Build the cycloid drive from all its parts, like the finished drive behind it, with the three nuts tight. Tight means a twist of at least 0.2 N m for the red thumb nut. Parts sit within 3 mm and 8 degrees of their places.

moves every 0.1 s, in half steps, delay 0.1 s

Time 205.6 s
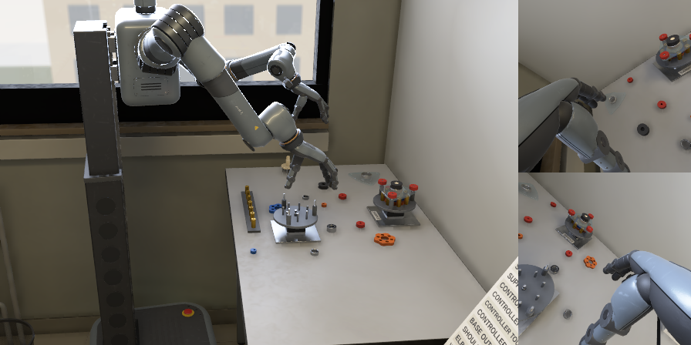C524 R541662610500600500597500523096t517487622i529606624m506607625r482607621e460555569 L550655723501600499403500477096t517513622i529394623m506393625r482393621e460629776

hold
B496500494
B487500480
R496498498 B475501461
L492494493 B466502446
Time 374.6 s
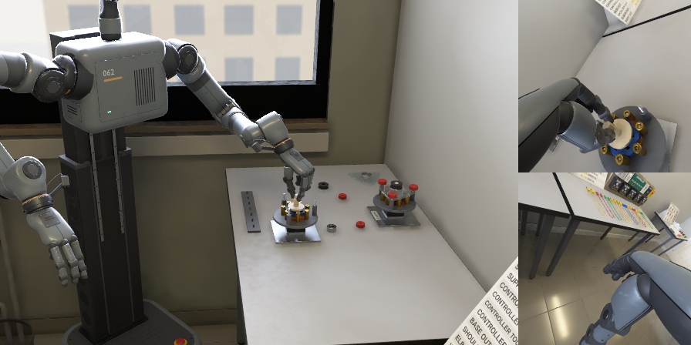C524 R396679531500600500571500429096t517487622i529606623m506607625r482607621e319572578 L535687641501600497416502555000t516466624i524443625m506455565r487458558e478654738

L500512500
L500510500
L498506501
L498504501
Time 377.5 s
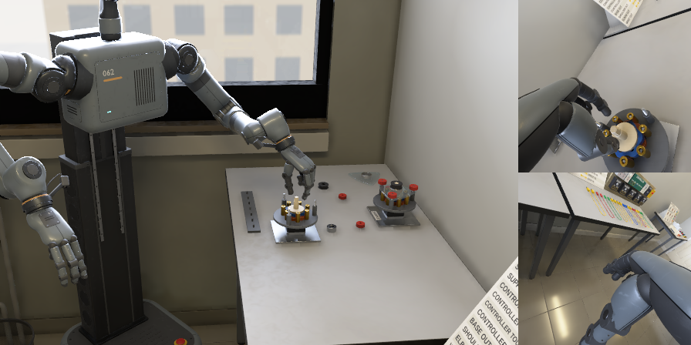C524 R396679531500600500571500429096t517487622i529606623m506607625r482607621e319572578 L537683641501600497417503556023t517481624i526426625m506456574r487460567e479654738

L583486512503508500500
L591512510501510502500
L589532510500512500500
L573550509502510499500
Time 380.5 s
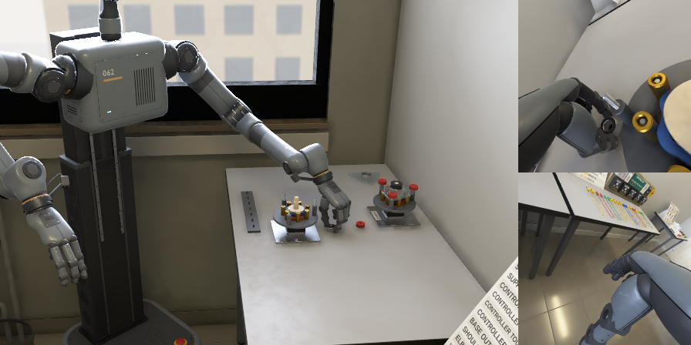C524 R396679531500600500571500429096t517487622i529606623m506607625r482607621e319572578 L564714644500600499427500569014t517475624i525433625m506456575r487460567e487653727

Lm500500497r500500497
Lm500500497r500500497
hold
hold
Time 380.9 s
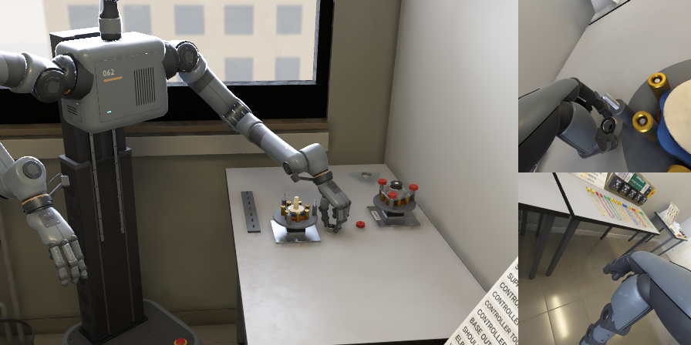C524 R396679531500600500571500429096t517487622i529606623m506607625r482607621e319572578 L564714644500600499427500569013t517475624i525434626m506456571r487460563e487653727

L500494500
L500484500
L500470500
L497456500500498500500
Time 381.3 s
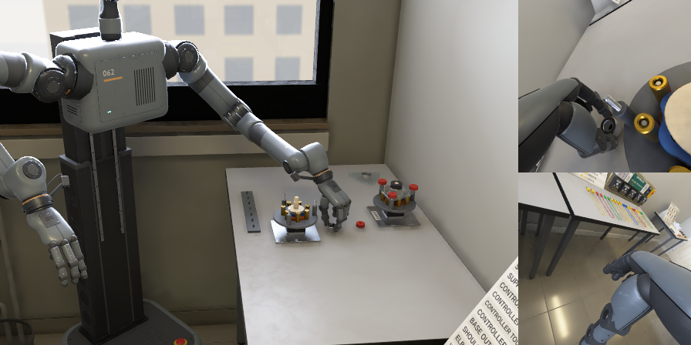C524 R396680531500600500571500429096t517487622i529606623m506607625r482607621e319572578 L564713644500600499427501569013t517475624i525434626m506456570r487460562e487653727

L492430499500496500500
L484408499500494500500
L476398498501492502500
L463400498501492502500
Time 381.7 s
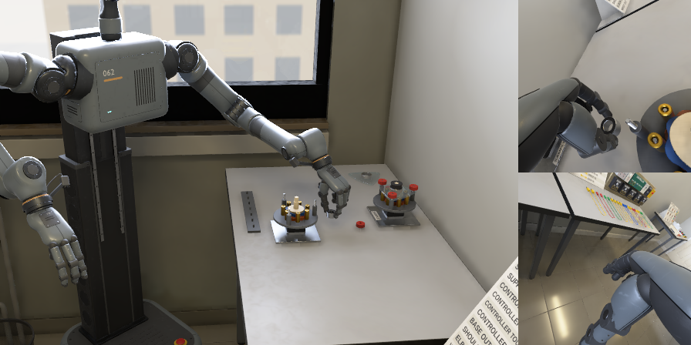C524 R396680531500600500571500429096t517487622i529606623m506607625r482607621e319572578 L562699644500600499426501567013t517475624i525434626m506456570r487460562e488650731

L438416495500492500500
L415442492500490500500e484502522
L404468490501492502500
L405490492501494502500
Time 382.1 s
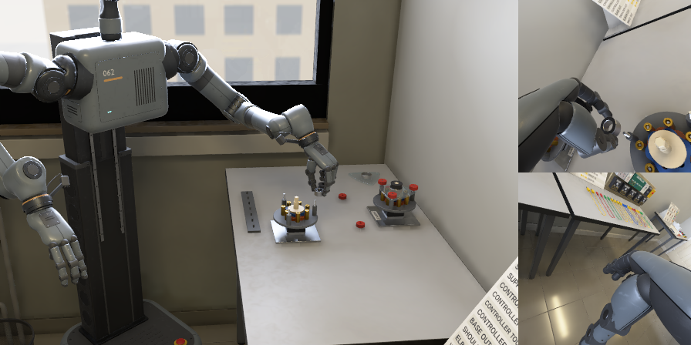C524 R396680531500600500571500429096t517487622i529606623m506607625r482607621e319572578 L550681643500600499421501562013t517475624i525434626m506456570r487460562e486649736

L432510494501496502500
L465520497
L488516497
hold
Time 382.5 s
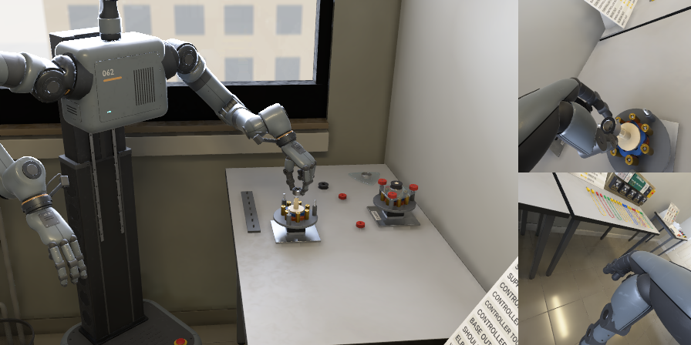C524 R396680531500600500571500429096t517487622i529606623m506607625r482607621e319572578 L536682641500600499419501559013t517475624i525434626m506456570r487460562e481652738

hold
L498500501
hold
L498500501499500498500
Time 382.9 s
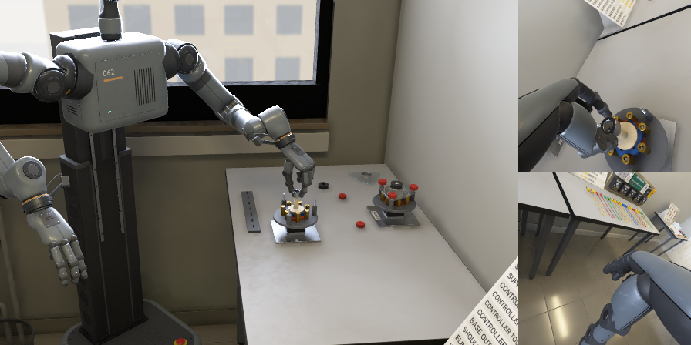C524 R396679531500600500571500429096t517487622i529606623m506607625r482607621e319572578 L535683641500600499419500559013t517475624i525434626m506456570r487460562e481652738

L500502503
L500506503499500498500
L500510500
L499512498
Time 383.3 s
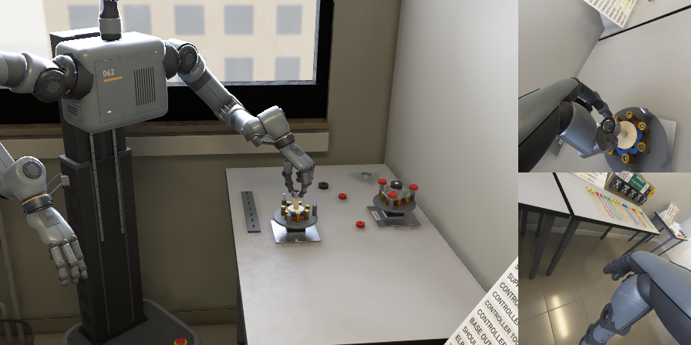C524 R396679531500600500571500429096t517487622i529606623m506607625r482607621e319572578 L535683641501600499419501559013t517475624i525434626m506456570r487460562e480653738

L500510500
L500510500
L500510500
L500510500
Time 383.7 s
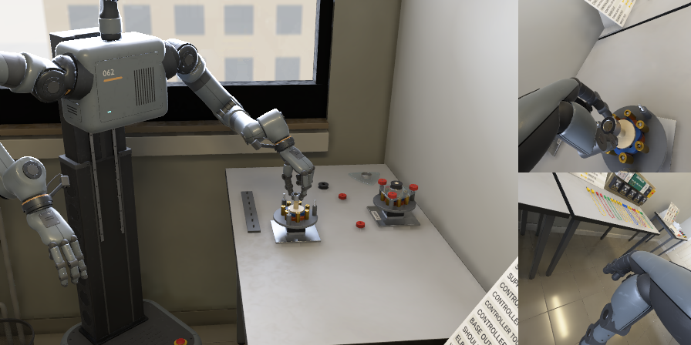C524 R396680531500600500571500429096t517487622i529606623m506607625r482607621e319572578 L535686641501600499419502559013t517475624i525434626m506456570r487460562e479653738

L500510500
L500512500
L500512500
L498510501
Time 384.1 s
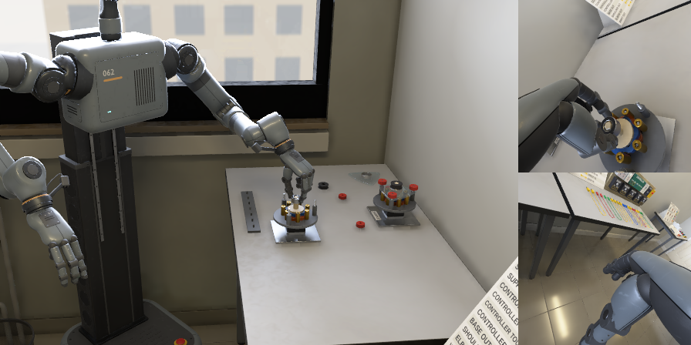C524 R396679531500600500571500429096t517487622i529606623m506607625r482607621e319572578 L535688641501600499419502559013t517475624i525434626m506456570r487460562e479654738

L498510501
L500510500
L500512500
L500512500
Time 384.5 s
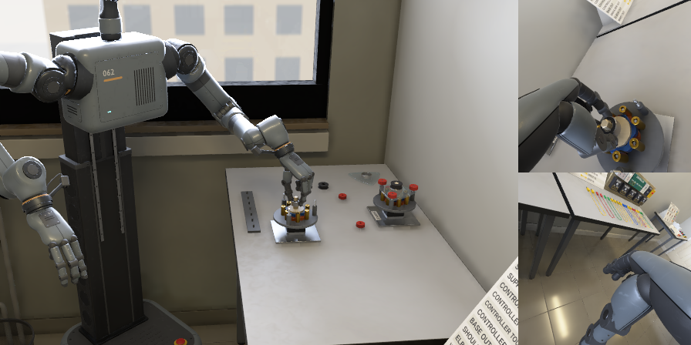C524 R396679531500600500571500429096t517487622i529606623m506607625r482607621e319572578 L535691641501600499419502559013t517475624i525434626m506456570r487460562e478654738

L500510500
L500510500
L500510500
hold
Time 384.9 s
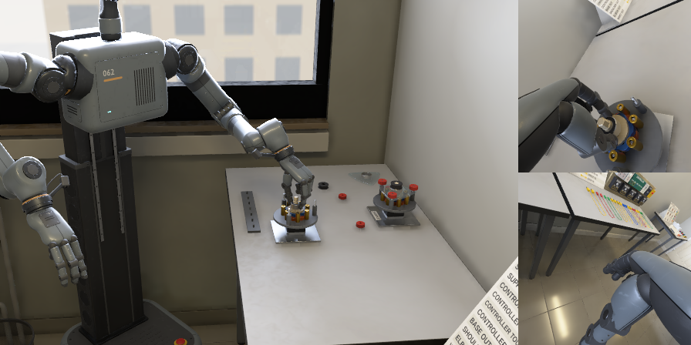C524 R396679531500600500571500429096t517487622i529606623m506607625r482607621e319572578 L535693641501600499419502559013t517475624i525434626m506456570r487460562e477655738

hold
L500500500
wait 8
L501500502
hold
hold
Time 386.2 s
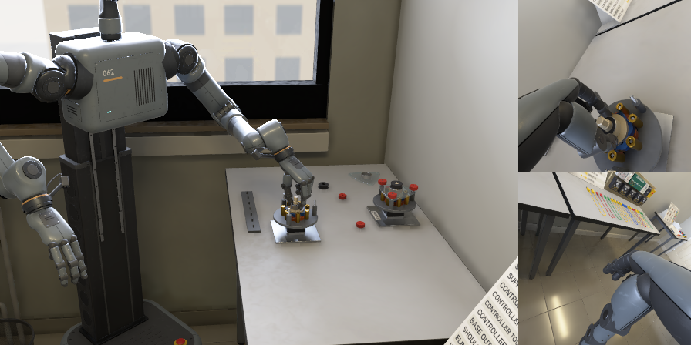C524 R396680531500600500571500429096t517487622i529606623m506607625r482607621e319572578 L535693641501600499419502559013t517475624i525434626m506456570r487460562e477655738

hold
L502500499
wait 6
Lt501497499i500504499m500500499
Lt500499500i500501500m500500499
Lt500501500i500499500m500500501
Lt500501500i500498500m500500501
Lt500502500i500498500
Lt500503500i500497500
Lt500505500i500495500m500500501r500500501
Lt500502500m500500503r500500503
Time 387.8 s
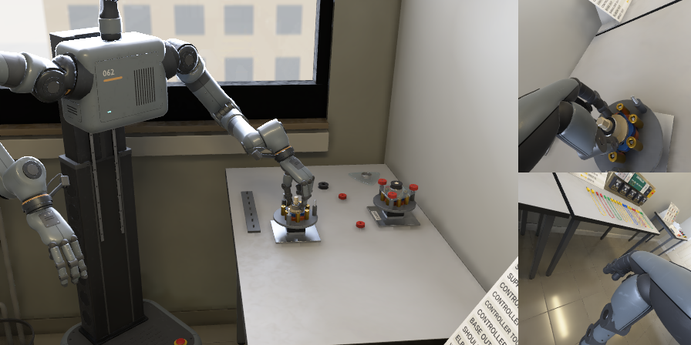C524 R396679531500600500571500429096t517487622i529606623m506607625r482607621e319572578 L536693641501600499419502559018t516478624i526430626m506456570r487460562e477655738

Li500498499m500500504r500500504
Li500500499
hold
Lm500500501r500500501
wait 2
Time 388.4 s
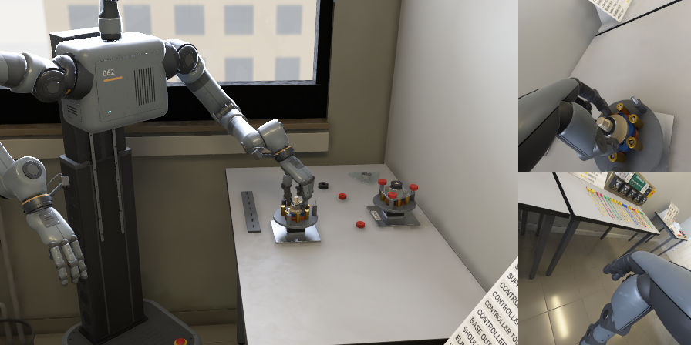C524 R396679531500600500571500429096t517487622i529606623m506607625r482607621e319572578 L536693641501600499419502559021t516480624i526428625m506456575r487460566e477655738

L501492502
L501478502
L502458503500498500500t500504499i500496500
L509438515500496500500t501508499i501492500
L523436533500492500500
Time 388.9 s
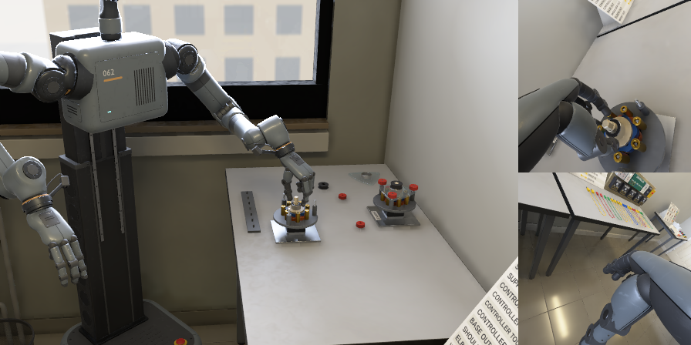C524 R396679531500600500571500429096t517487622i529606623m506607625r482607621e319572578 L536689641501600498419502559022t516480624i526427625m506456575r487460567e478654738

L542462558500490500500t500504500
L555492578500488500500
L562510586500484500500
L560518585501482502500
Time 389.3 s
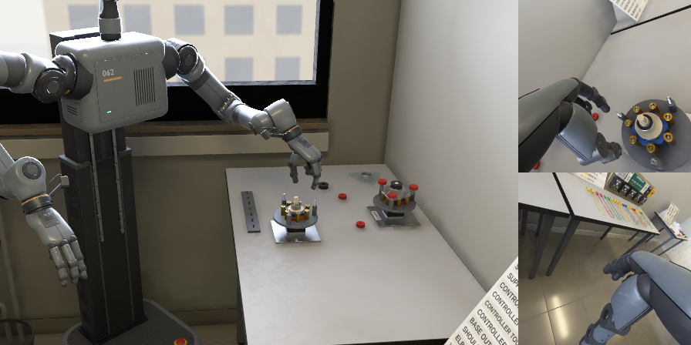C524 R396680531500600500571500429096t517487622i529606623m506607625r482607621e319572578 L544680653501600498415502553033t517487623i527420625m506456575r487460567e478650744

L559520583501484502500
L560520585500482500500
L560522585500480500500
L560522585500480500500e493490518
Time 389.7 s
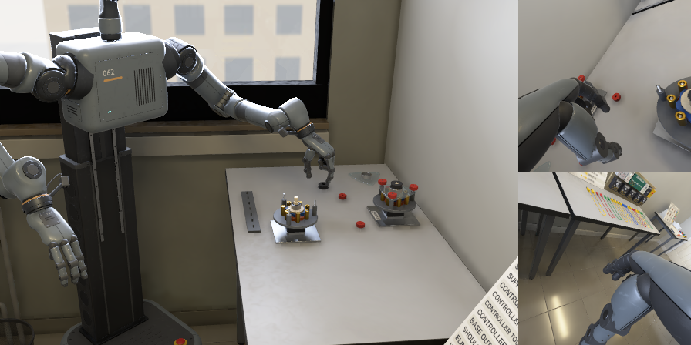C524 R396680531500600500571500429096t517487622i529606623m506607625r482607621e319572578 L556684671500600498409501542033t517487623i527420625m506456575r487460567e475648750

L562520584500480500500e498488514
L560520585502480499500
L559522583502480499500
L559522583502480499500
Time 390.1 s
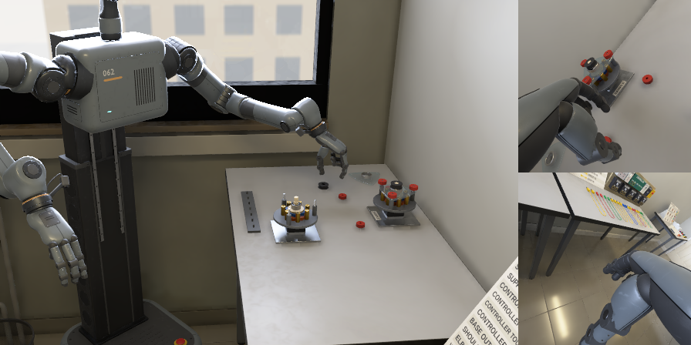C524 R396679531500600500571500429096t517487622i529606623m506607625r482607621e319572578 L569689690500600498404501528033t517487623i527420625m506456575r487460567e474646753

L561520582500480500500
L559520583500482500500
L560520585502482499500
L560520585502482499500
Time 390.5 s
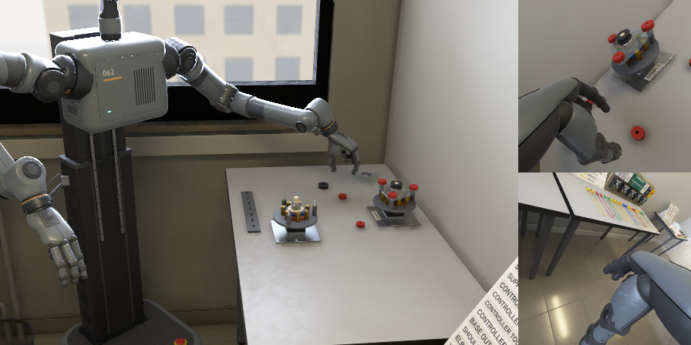C524 R396680531500600500571500429096t517487622i529606623m506607625r482607621e319572578 L582694708500600498401500514033t517487623i527420625m506456575r487460567e476645752

L560520585502482499500
L561520582500482500500
L561520582500484500500
L561522582502486499500
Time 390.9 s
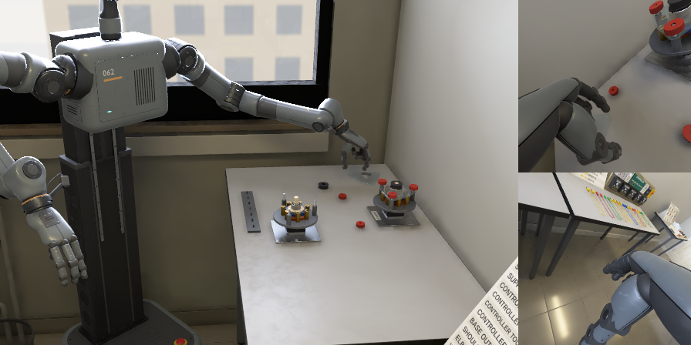C524 R396679531500600500571500429096t517487622i529606623m506607625r482607621e319572578 L594698726499600498400499500033t517487623i527420625m506456575r487460567e483643749

L554526577502488499500
L546526563502490499500
L529528538
L513526517503498498500
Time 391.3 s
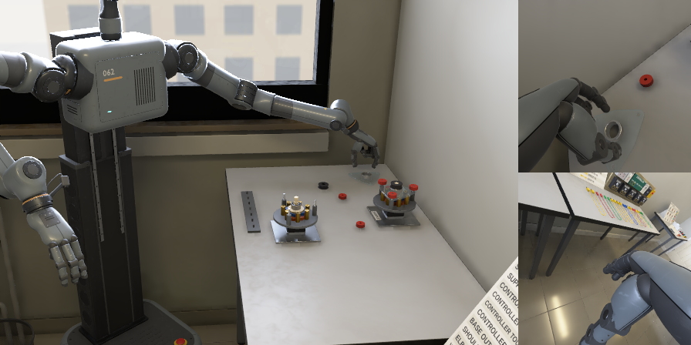C524 R396679531500600500571500429096t517487622i529606623m506607625r482607621e319572578 L605704743499600498400499491033t517487623i527420625m506456575r487460567e493639740

L504514505
hold
L500500500
hold
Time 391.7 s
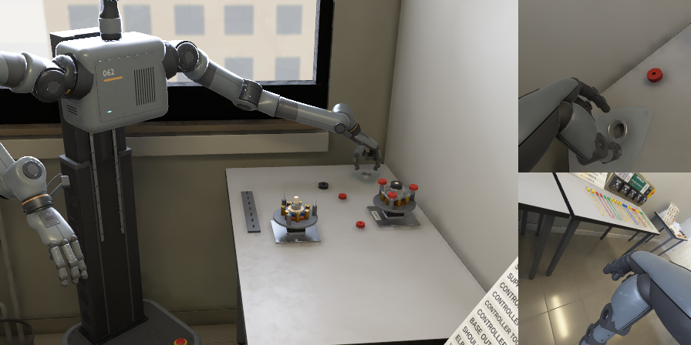C524 R396680531500600500571500429096t517487622i529606623m506607625r482607621e319572578 L607707745500600499400500490033t517487623i527420625m506456575r487460567e496638737

hold
L504514499t500497500i500501500
L506526501t500499500
L504530499
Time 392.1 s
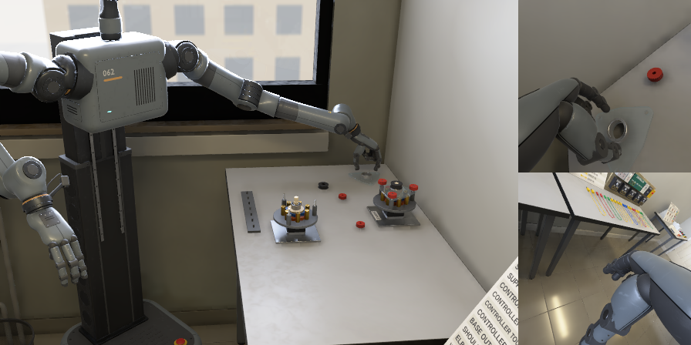C524 R396679531500600500571500429096t517487622i529606623m506607625r482607621e319572578 L608708745500600499400500490032t517487623i527420625m506456575r487460567e497638735

L503526500500498500500i500501500
L501516502
hold
hold
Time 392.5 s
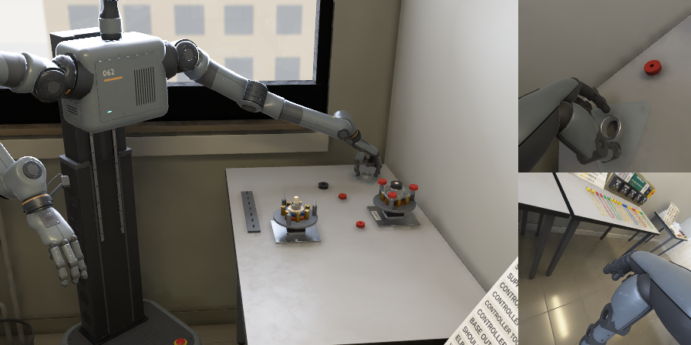C524 R396680531500600500571500429096t517487622i529606623m506607625r482607621e319572578 L608714745500600499401500490031t517486623i526421625m506456575r487460567e501637729

Lt500497500i500502500
Lt500495500i499505500
hold
Lt500496500i500504500
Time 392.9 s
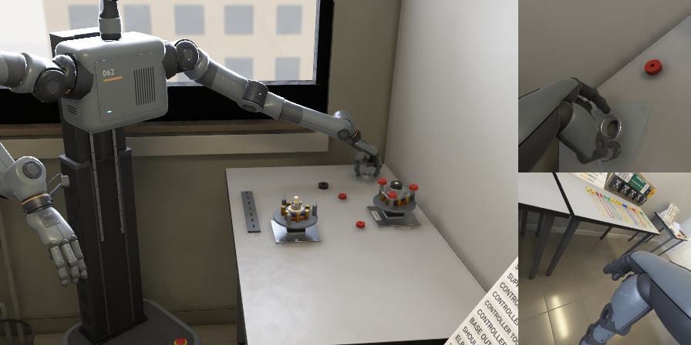C524 R396679531500600500571500429096t517487622i529606623m506607625r482607621e319572578 L608714745500600499401500490028t517484623i526423625m506456575r487460567e501637729

Lt500496500i500504500
Li500504500
Lt500502500i500504500
Lt500499500i500501500
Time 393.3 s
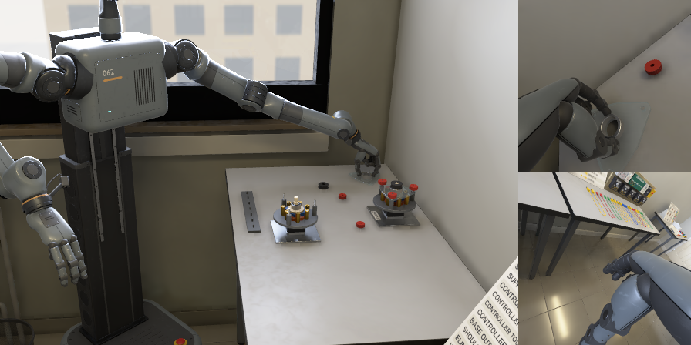C524 R396679531500600500571500429096t517487622i529606623m506607625r482607621e319572578 L608714745500600499401500490022t517481624i526428625m506456575r487460567e501637729

Lt501495499i500503499m500500498r500500498
Li500503499m500500497r500500497
Li500504499m500500497r500500497
Lt500496500m500500497r500500497
Lm500500497r500500497
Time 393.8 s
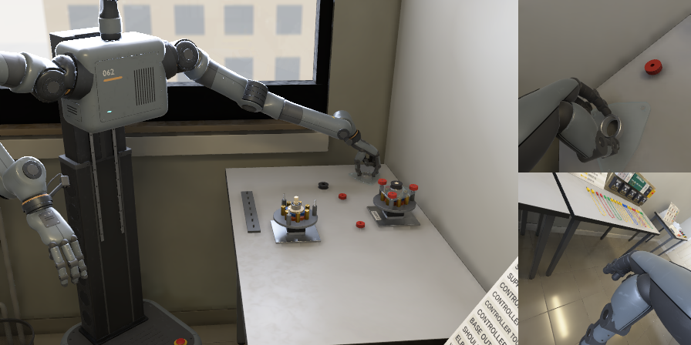C524 R396679531500600500571500429096t517487622i529606623m506607625r482607621e319572578 L608714745500600499401500490021t517480623i526429624m506456572r487460563e501637729

Lm500500497r500499498
hold
hold
L500494500
L500486500
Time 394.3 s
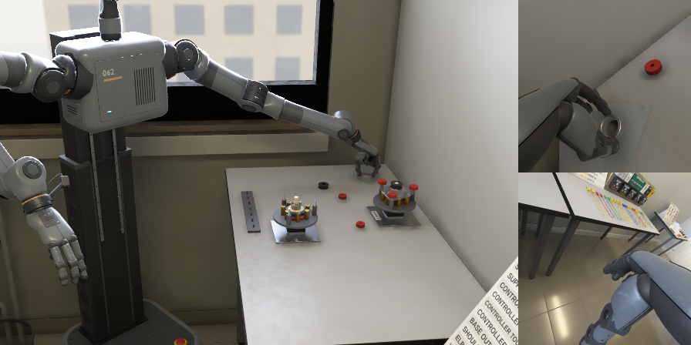C524 R396679531500600500571500429096t517487622i529606623m506607625r482607621e319572578 L608714745500600499401500490021t517480624i526429624m506456568r487459561e501637729

L502470499
L495456494499502498500
L479444473499504498500
L461442449500508500500
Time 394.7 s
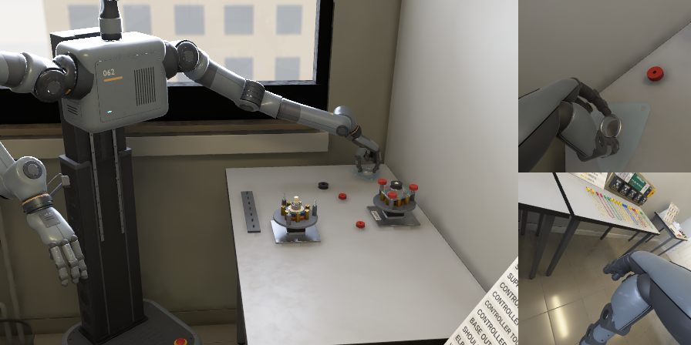C524 R396679531500600500571500429096t517487622i529606623m506607625r482607621e319572578 L608708745500600499400500490021t516480624i526429624m506456568r487459561e497638735

L445452429500510500500e443514564
L437466415498510501500e449514549
L435476409498512501500
L435478409498514501500
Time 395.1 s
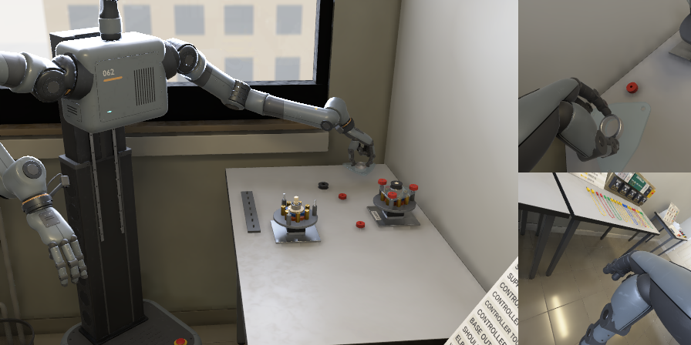C524 R396679531500600500571500429096t517487622i529606623m506607625r482607621e319572578 L598698731501600500400501496021t516480624i526429624m506456568r487459561e485642748

L435478409500514503500
L435478409500514503500
L435478409498516501500
L435476409498516501500
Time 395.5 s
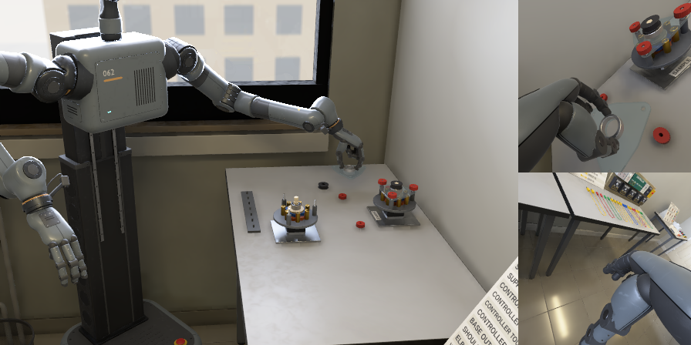C524 R396679531500600500571500429096t517487622i529606623m506607625r482607621e319572578 L584693711501600500400501506021t516480624i526429624m506456568r487459561e477645752

L435478409500516503500e490506500
L435478409500516503500e496504498
L435476409498516501500e500506493
L435476409498514501500
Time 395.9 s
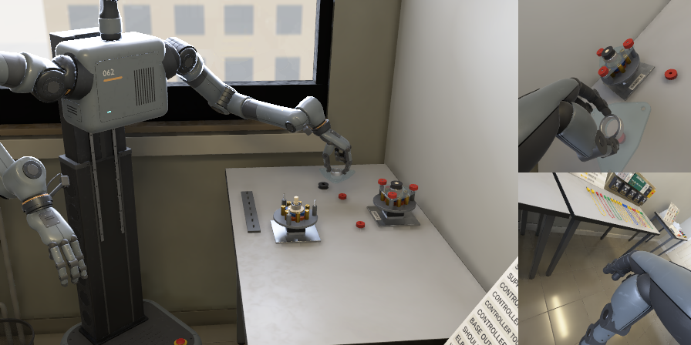C524 R396679531500600500571500429096t517487622i529606623m506607625r482607621e319572578 L571688692500600500402501517021t516480624i526429624m506456568r487459561e474647752

L435476409500514500500
L435476409500514500500
L436478410500514503500
L436478410500514503500
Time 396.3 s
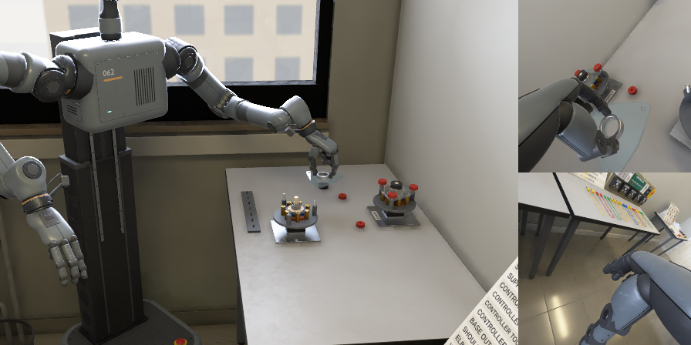C524 R396679531500600500571500429096t517487622i529606623m506607625r482607621e319572578 L557682672501600500404501527021t516480624i526429624m506456568r487459561e475649748

L435482409500514500500
L433490410500512500500e518512461
L437502415498510501500e515514458
L445514426498508501500
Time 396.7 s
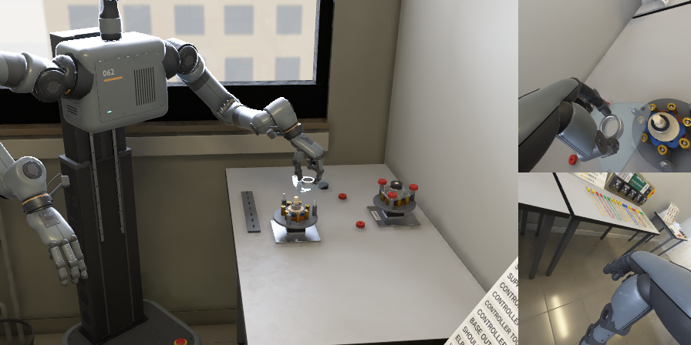C524 R396679531500600500571500429096t517487622i529606623m506607625r482607621e319572578 L543679653501600500407501537021t516480624i526429624m506456568r487459561e479652740

L465528451500506500500
L486532478
L496522495
hold
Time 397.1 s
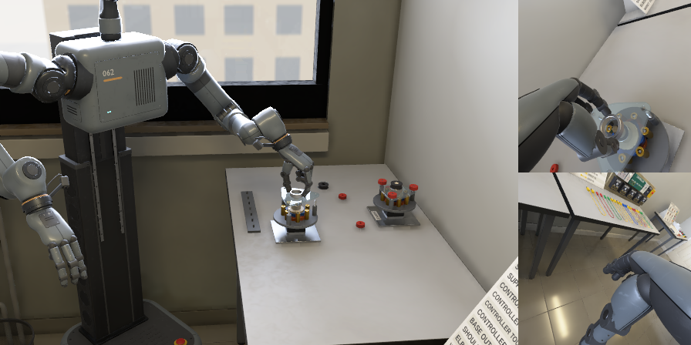C524 R396680531500600500571500429096t517487622i529606623m506607625r482607621e319572578 L535684641501600500409501540021t516480624i526429624m506456568r487459561e480655734

hold
hold
hold
L500500500500500503500
